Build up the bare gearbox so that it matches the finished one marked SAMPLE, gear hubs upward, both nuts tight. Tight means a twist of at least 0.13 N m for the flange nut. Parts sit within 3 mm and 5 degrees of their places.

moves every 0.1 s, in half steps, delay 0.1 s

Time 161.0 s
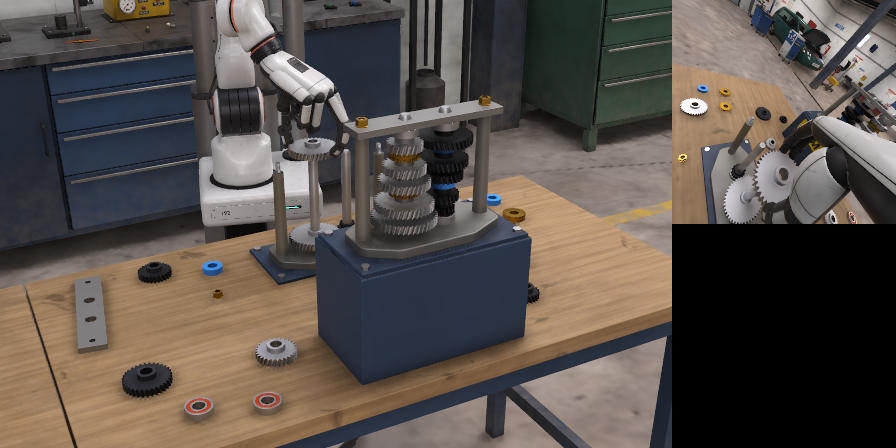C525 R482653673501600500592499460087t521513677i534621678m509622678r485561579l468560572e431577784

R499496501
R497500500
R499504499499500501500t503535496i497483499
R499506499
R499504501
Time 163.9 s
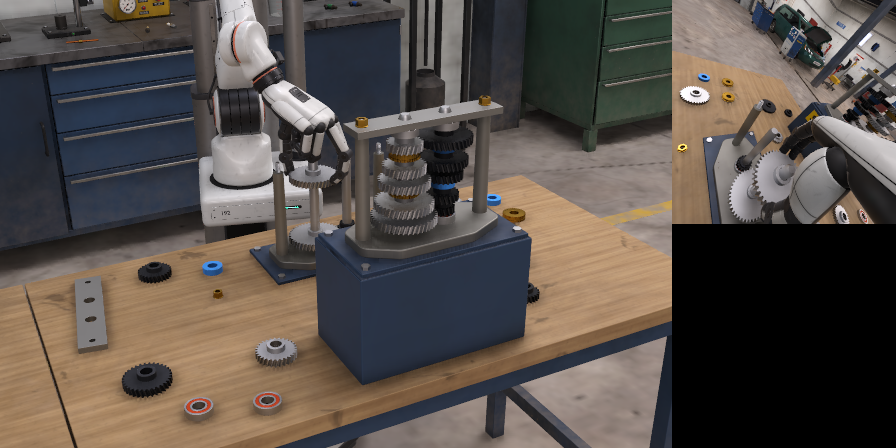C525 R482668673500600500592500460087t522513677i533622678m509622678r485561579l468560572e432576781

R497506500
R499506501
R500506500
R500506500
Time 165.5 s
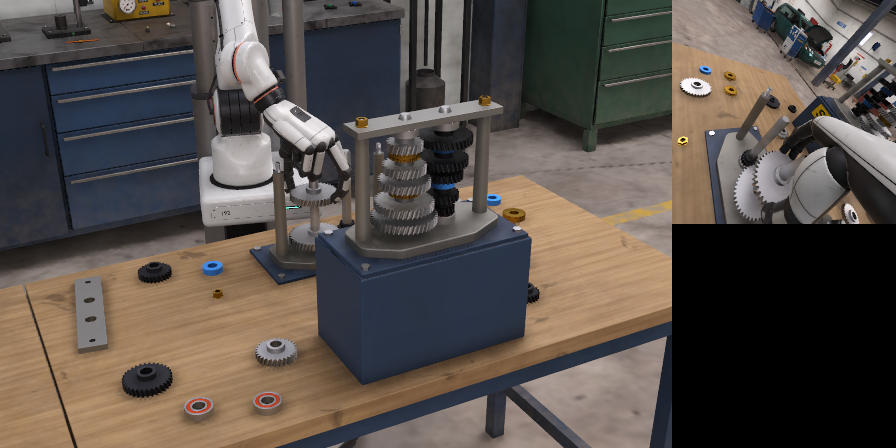C525 R482678673500600500592500460087t522513677i533622678m509622678r485561579l468560572e432576777

R499504499
R499506499
R497506500
R497506500t499535495i499483499
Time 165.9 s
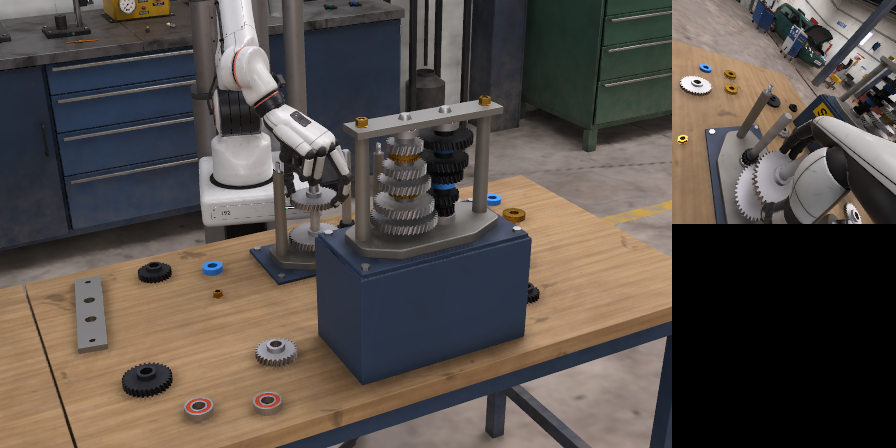C525 R482681673500600500592500460087t522513677i533622678m509622677r485561579l468560572e433576776

R499506499
R499506499
R497506500
R497504500
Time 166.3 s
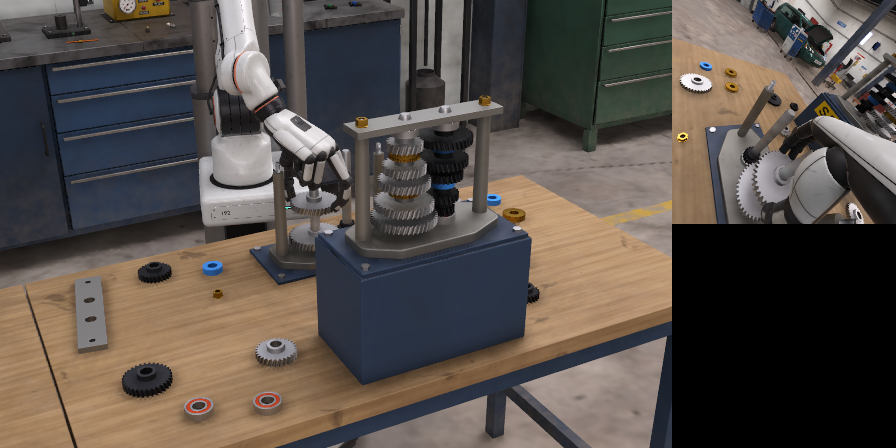C525 R482683673500600500592500460087t522513677i534621678m509622677r485561579l468560572e433576775

hold
R499496499
hold
hold
R497498500t500523498i498489499m500488498
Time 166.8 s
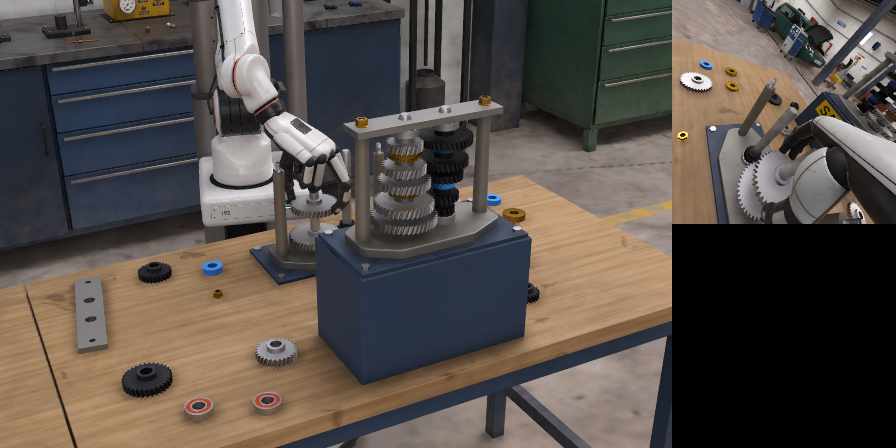C525 R482684673500600500592500460087t521513677i534621678m509622677r485561579l468560572e433576774

Rt500505500i500497500m500497500
Rt500499500i500501500m500501500
Rt500499500i500501500m500501500
R499498501t500494500i500504500m500504500r500499502l500499502
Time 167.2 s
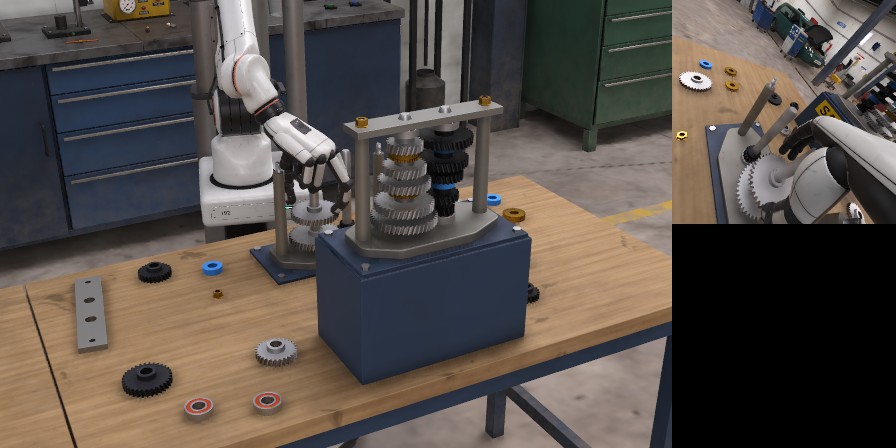C525 R482684673500600499592500460087t522513677i534622678m509622678r485561579l468560572e433576774

Rt500490500i500510500m500509500
Rt500489500i500510500m500509501r500497508l501497507
Rm500506500r500498505l502496506
Rr501496506l501498507
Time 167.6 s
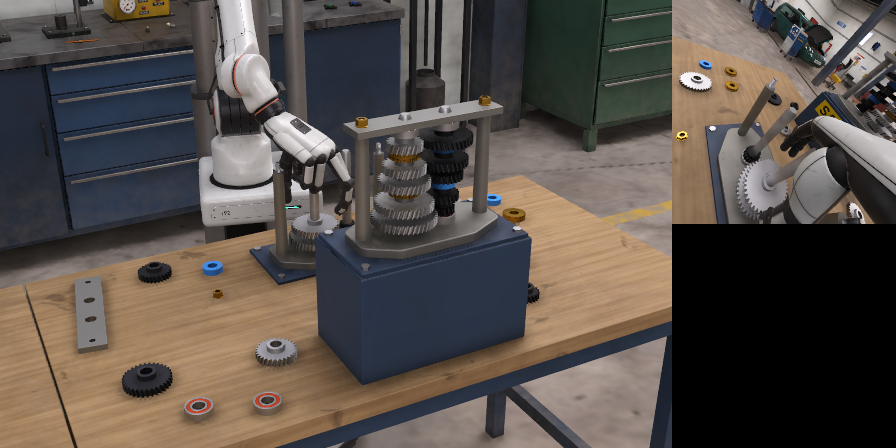C525 R482684673500600500592500460109t521502677i534632678m510632678r486558585l469557577e433576774

Rr500498505l501500505
hold
Rr500500503l501500502
R499494501r500501502
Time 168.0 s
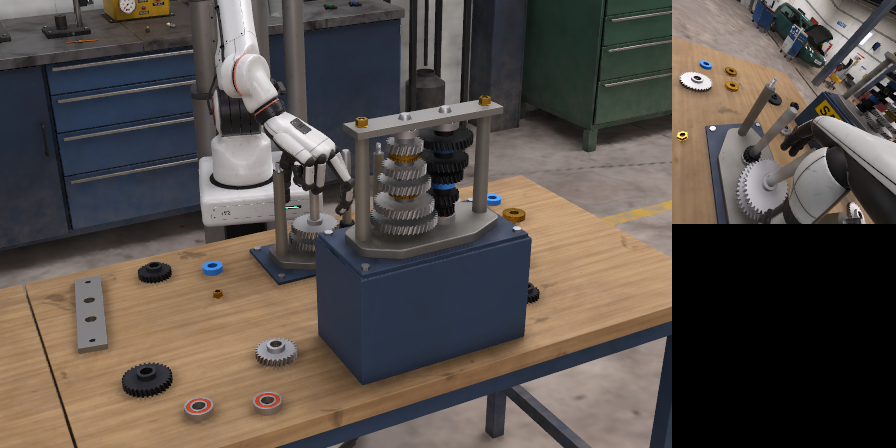C525 R482684673500600500592500460112t521500677i534633678m510633678r486556591l470556583e433576774

R499482501r500501502l500500501
R500468500r500501502
R500454500t500500499
R499444501
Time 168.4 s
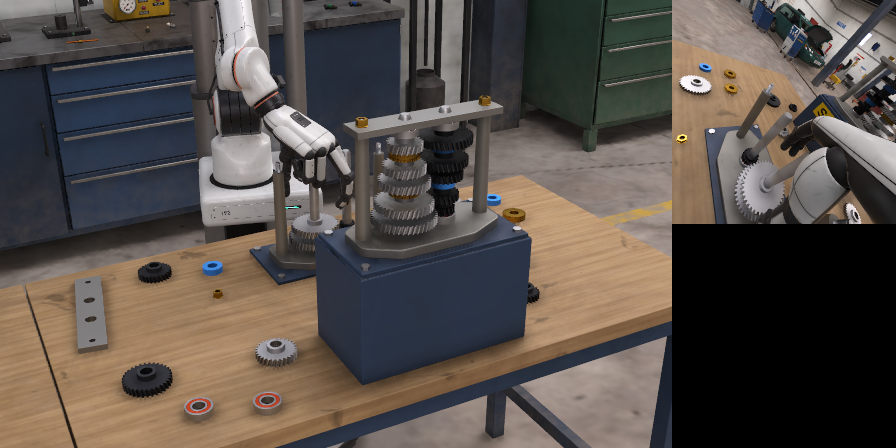C525 R482679673500600499592500460112t522500677i534633678m510633678r486557594l470556584e433576776

R499430501
R499424499
R499420499
R500422500
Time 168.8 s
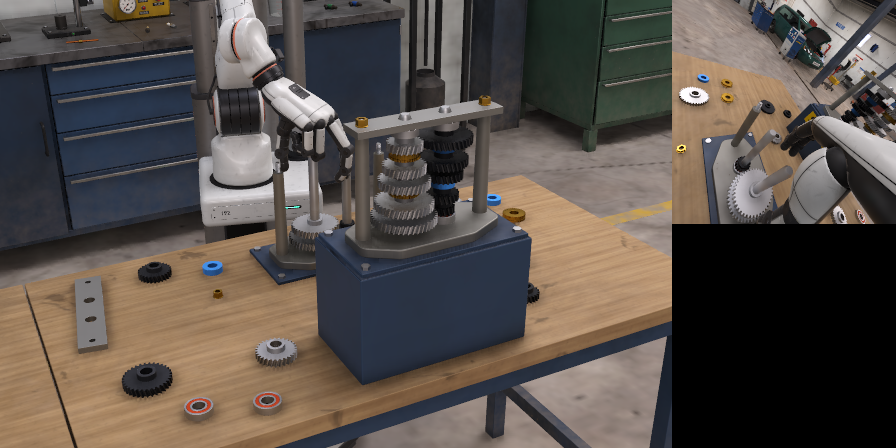C525 R482664673500600499592499460112t522500676i534633678m510633678r486557594l470556585e432576781

R500426500
R500442500
R500466500
hold
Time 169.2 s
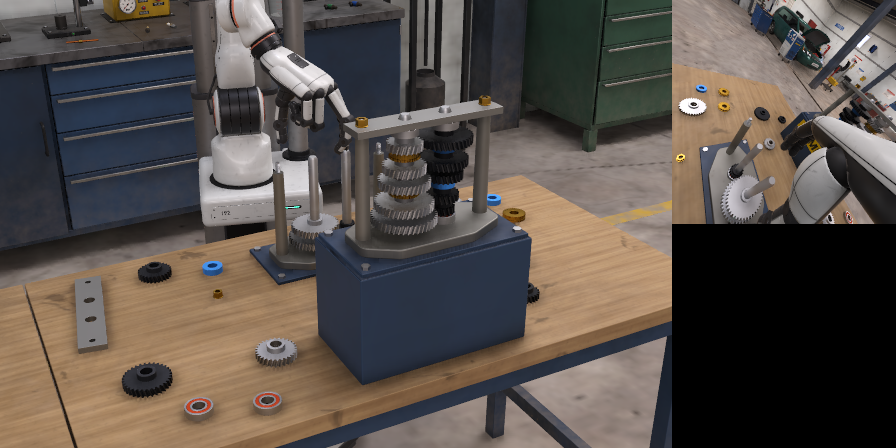C525 R482650673500600499591500460112t522500676i534633678m510633678r486557594l470556585e431577784

hold
hold
R524496500500504500500t500506500i500497499m499496500
R552492501500508500500t500512500i500492499m499490500
